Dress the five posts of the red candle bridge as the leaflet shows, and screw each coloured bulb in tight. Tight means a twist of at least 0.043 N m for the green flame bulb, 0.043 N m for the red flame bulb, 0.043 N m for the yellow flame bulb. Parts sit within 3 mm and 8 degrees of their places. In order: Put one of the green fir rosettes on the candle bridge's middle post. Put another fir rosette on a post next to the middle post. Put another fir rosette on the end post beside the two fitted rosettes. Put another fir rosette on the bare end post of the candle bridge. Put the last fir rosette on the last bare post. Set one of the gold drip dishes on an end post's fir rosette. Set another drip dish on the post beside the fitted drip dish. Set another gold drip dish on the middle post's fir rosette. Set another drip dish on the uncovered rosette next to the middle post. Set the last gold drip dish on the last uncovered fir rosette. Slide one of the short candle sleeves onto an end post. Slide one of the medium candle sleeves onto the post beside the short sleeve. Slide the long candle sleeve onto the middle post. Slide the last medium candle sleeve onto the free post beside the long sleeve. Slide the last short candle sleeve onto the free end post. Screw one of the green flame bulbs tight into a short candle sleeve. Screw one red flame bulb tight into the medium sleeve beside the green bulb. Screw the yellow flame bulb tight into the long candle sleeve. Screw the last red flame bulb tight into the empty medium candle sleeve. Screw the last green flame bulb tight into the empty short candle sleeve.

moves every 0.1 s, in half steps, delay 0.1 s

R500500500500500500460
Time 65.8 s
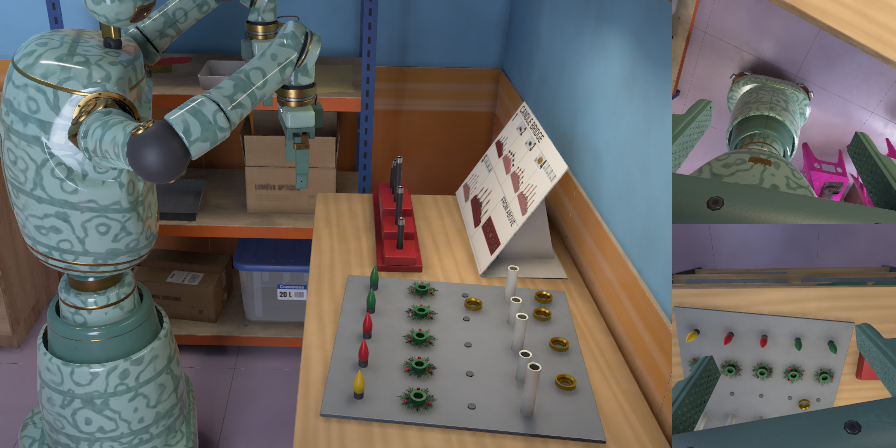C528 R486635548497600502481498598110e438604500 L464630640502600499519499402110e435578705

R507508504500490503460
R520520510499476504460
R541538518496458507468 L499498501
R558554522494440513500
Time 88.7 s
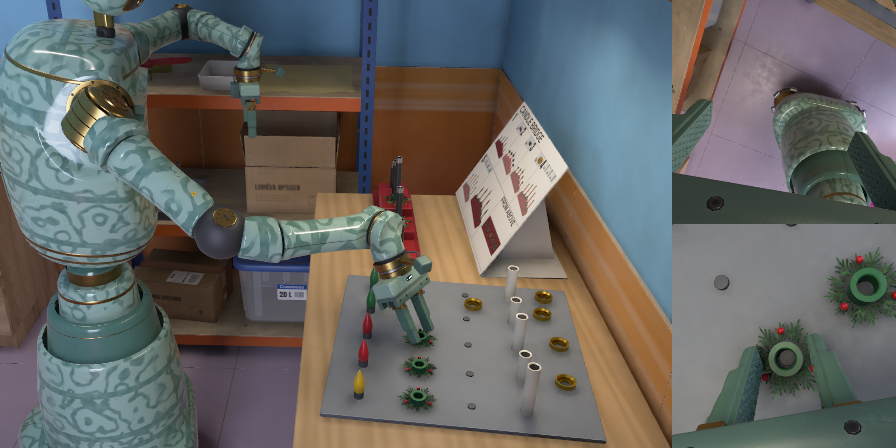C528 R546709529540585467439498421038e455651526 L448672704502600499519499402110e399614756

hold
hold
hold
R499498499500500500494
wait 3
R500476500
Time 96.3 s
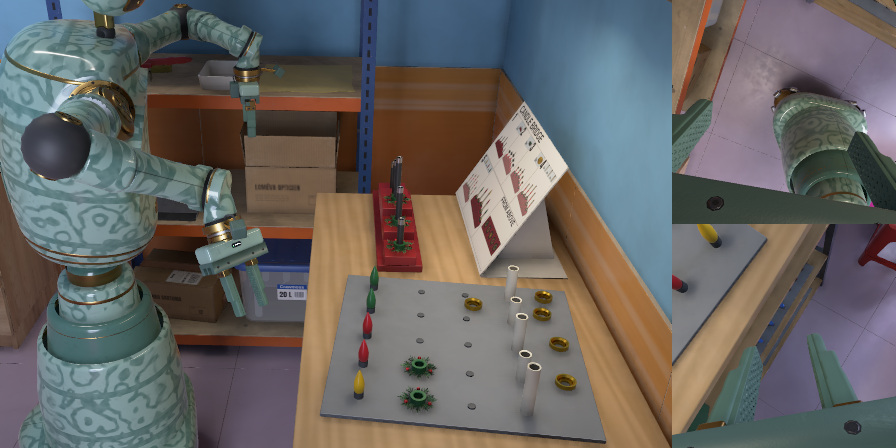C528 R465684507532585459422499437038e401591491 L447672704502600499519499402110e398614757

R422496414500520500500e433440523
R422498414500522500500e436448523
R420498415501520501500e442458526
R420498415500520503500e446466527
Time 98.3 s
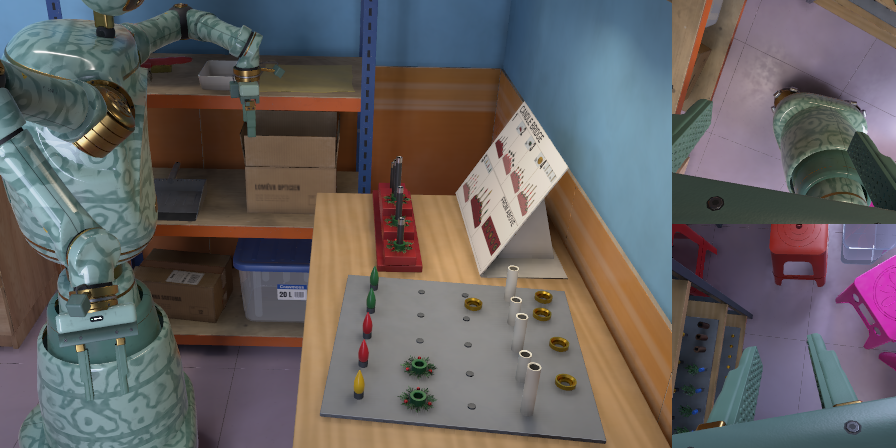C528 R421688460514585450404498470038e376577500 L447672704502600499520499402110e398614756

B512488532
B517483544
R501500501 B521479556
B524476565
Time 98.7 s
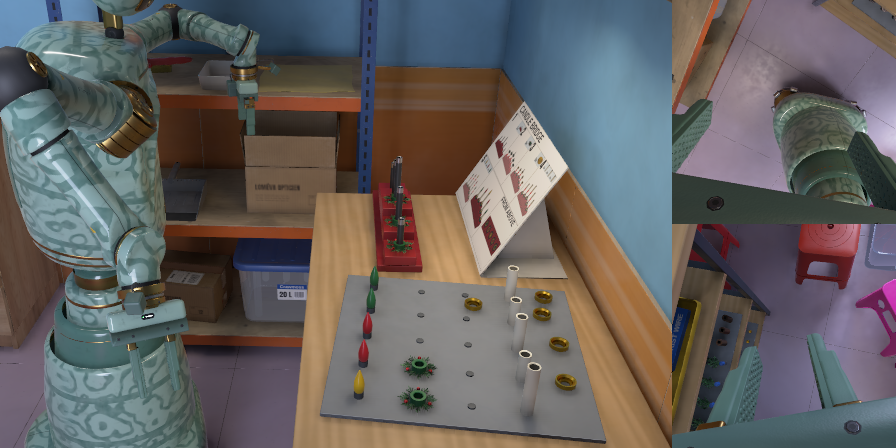C528 R449688463520585452409498459038e399577497 L444672709502600499532499405110e389614755

B527474572
B529473575
B530472577
B529472575
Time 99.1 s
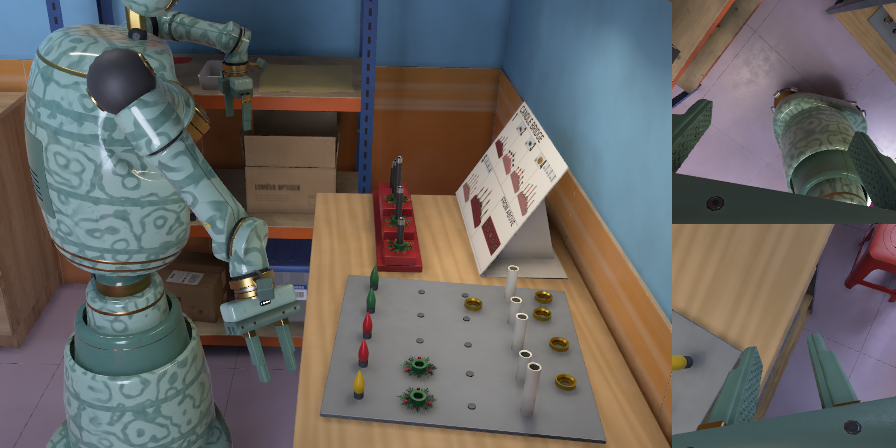C528 R495688478530585457420498440038e439577500 L437672716502600500552499414110e373614749

B527473572
B524476565
B521479557
B517483546
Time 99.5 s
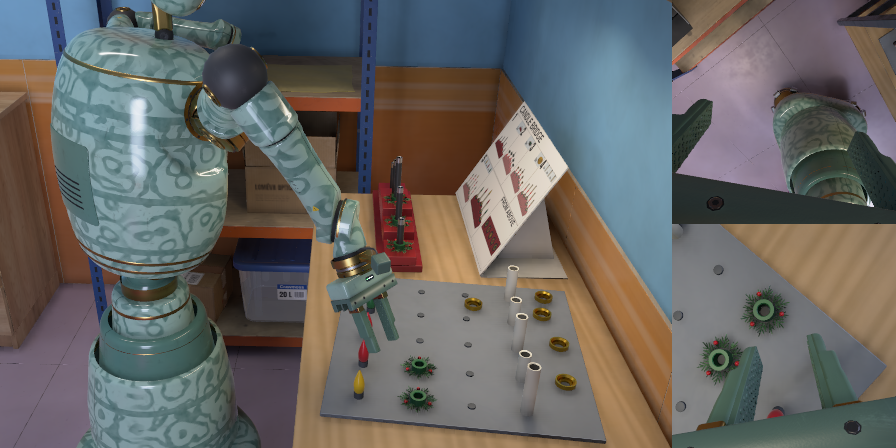C528 R533688498537585464433498426038e473577509 L430672721502600500567499426110e360614741

B512488533
B507493519
hold
hold
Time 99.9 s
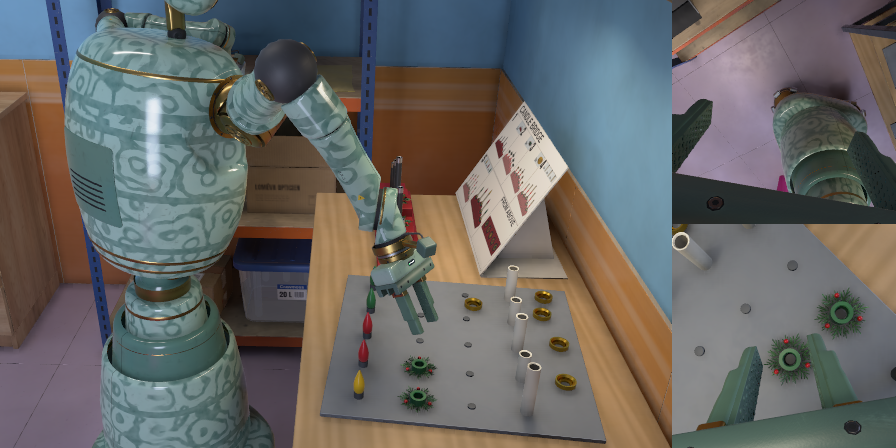C528 R544688507540585466438498421038e484577514 L427672723502600500572499431110e356614737

R499498499
hold
hold
hold
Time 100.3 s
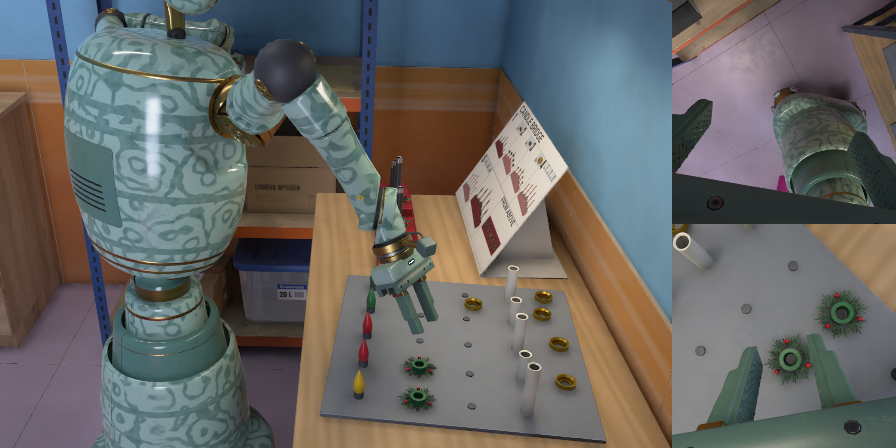C528 R544688507540585467438498422038e484577514 L427672723502600500572499431110e356614737

R499520501
R500540503
R503556503
R500564503500498500500
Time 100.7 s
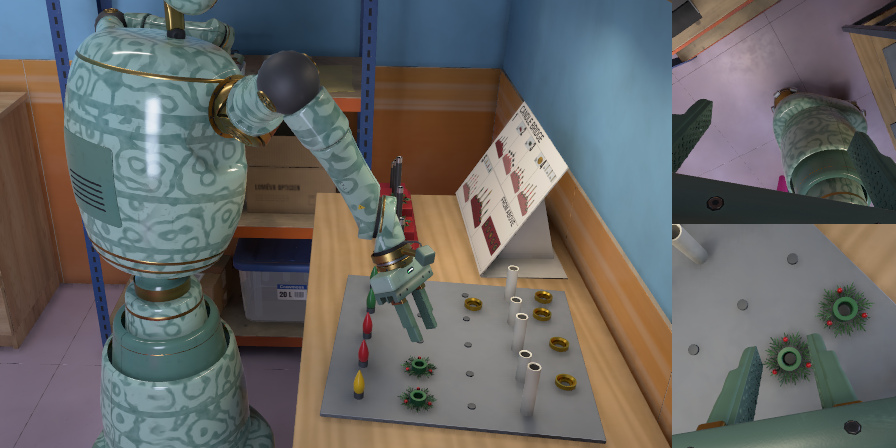C528 R544693507540585467438498421038e485581512 L427672723502600500572499431110e356614738

R499564504e517560481
R500558503
R501544501
R499530501
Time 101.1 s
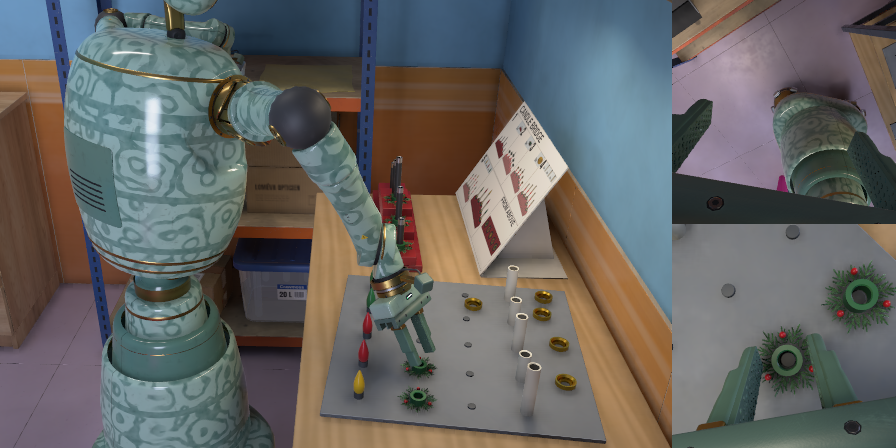C528 R544708508540585467439498421038e491595508 L427672722502600500572499431110e356614737

R499514501
R497504500
hold
hold
R500498500500500500484
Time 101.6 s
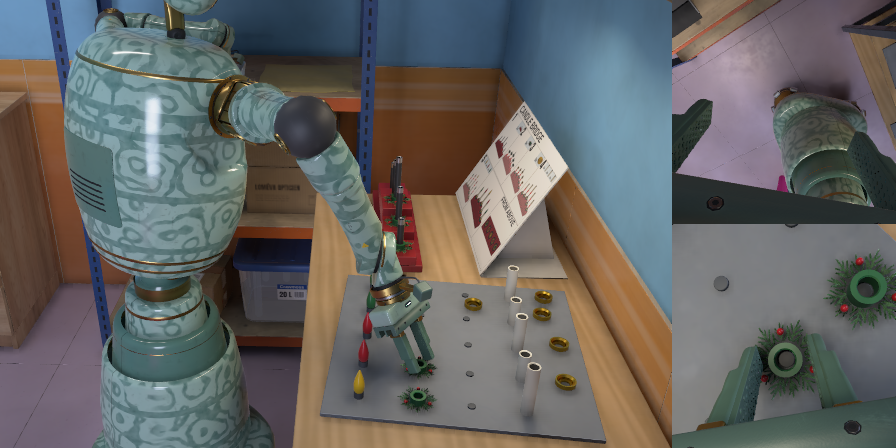C528 R544710508540585467439498421038e492597508 L427672723502600500572499431110e356614737

hold
hold
hold
hold
R500500500500500500494
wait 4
R500502500
hold
hold
Re490508493
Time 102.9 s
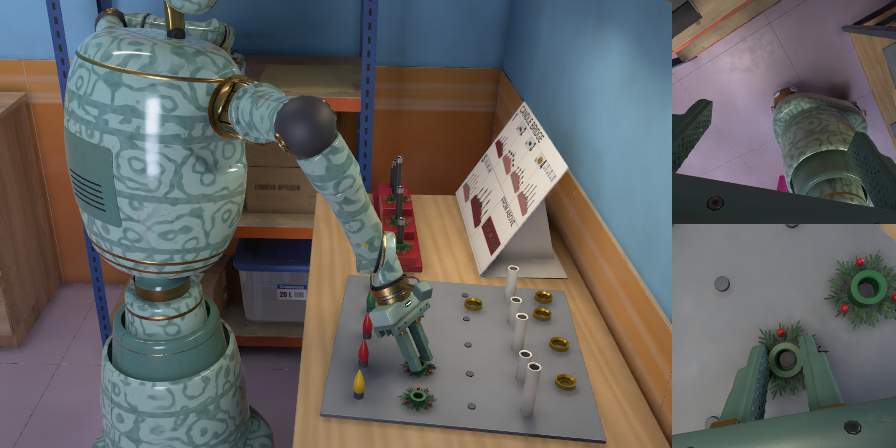C528 R544709508540585467439498421026e492597508 L427672723502600500572499431110e356614738

Re477516487
Re469524483
Re461528481
R500496500e464524484
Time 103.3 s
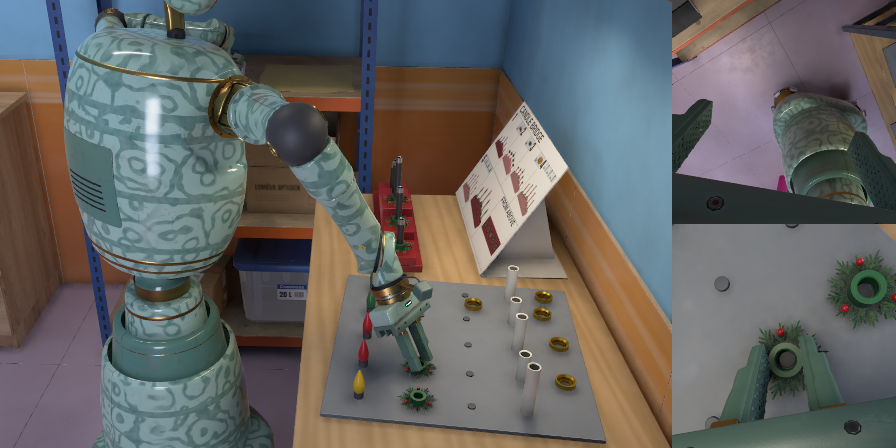C528 R544709508540585467439498421026e486601505 L427672723502600500572499431110e356614738

R500476500e470498492
R502452504e477470501
R504430517500498500500e479448508
R509418535500496500500e485442514
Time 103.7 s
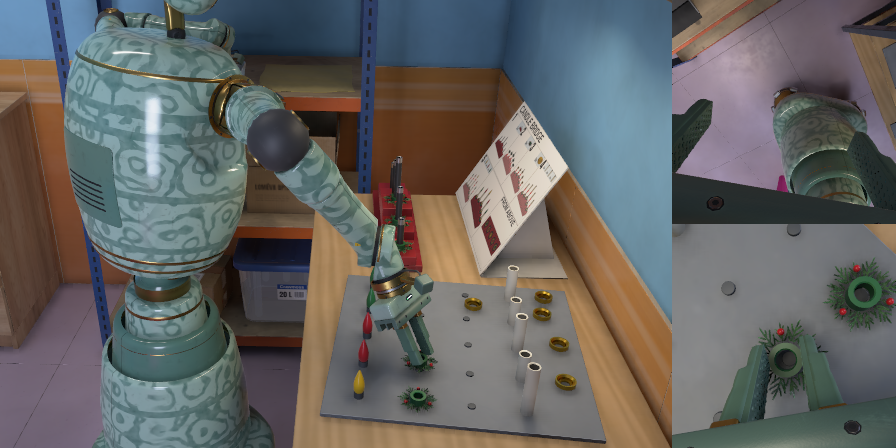C528 R544703509540585467439498421026e480596505 L427672722502600500572499431110e356614738

R516424563500492500500e501452514
R522436584500488500500e516468515
R525444595500488500500e528478514
R525448598501488499500e533488514
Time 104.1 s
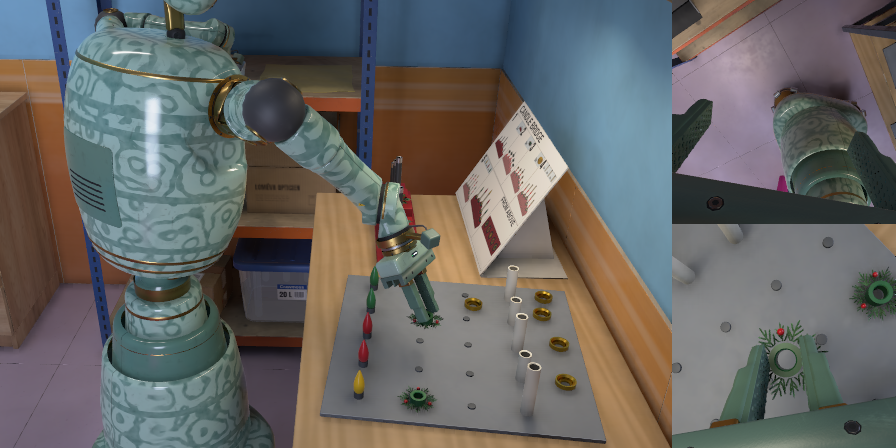C528 R548687523542585469444498417026e483588508 L427672722502600500572499431110e356614738

R525450601501486499500e540494515
R524454602500486500500e548502516
R523458604500486500500e553510518
R523460606500486500500e561516519
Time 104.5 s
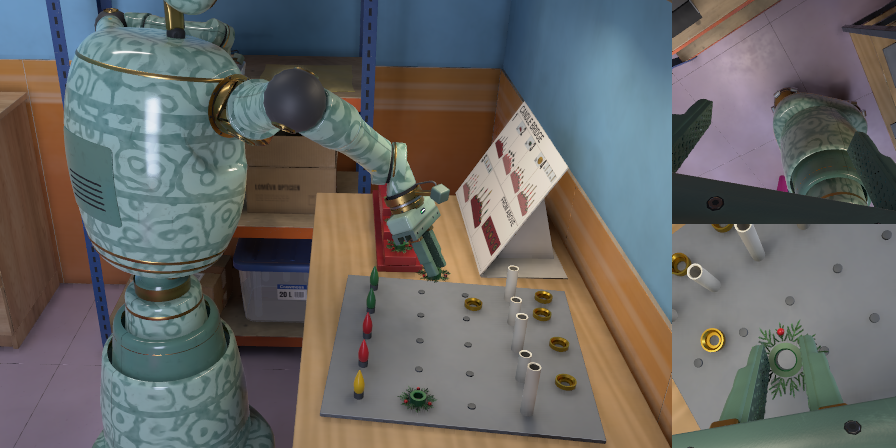C528 R553677544545585474452498412026e492588511 L427672722502600500572499431110e356614738

R520460607500486500500e566524522
R516462608501486501500
R514464610503486500500
R513466608501486499500
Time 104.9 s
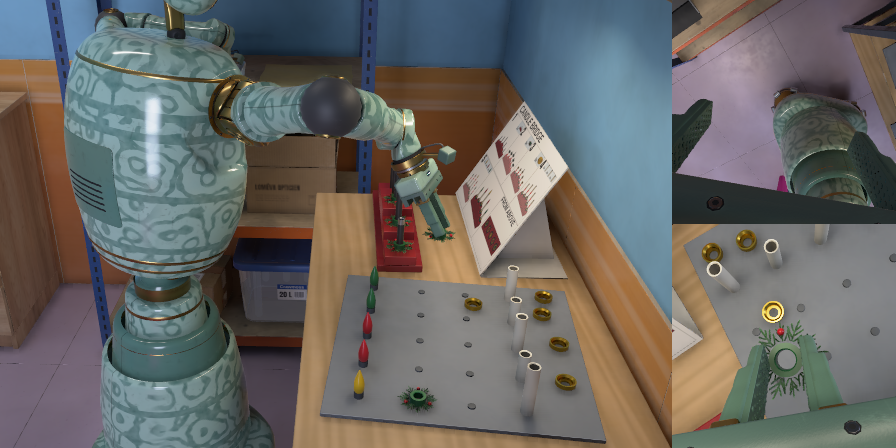C528 R558669567547586478462498408026e507594517 L427672722502600500572499431110e356614738

R509470610500486500500
R506474610500486500500
R503478610501486499500
R500480610501486499500e577636596
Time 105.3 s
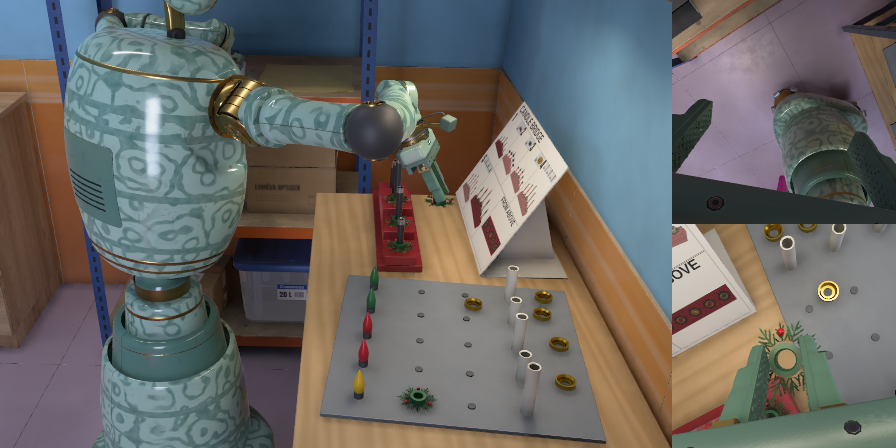C528 R560662590549586484471498404026e525614529 L427672723502600500572499431110e356614738

R497482611500486500500
R493480615500484497500
R491484618500484497500e546522616
R485488618501484499500e537490608
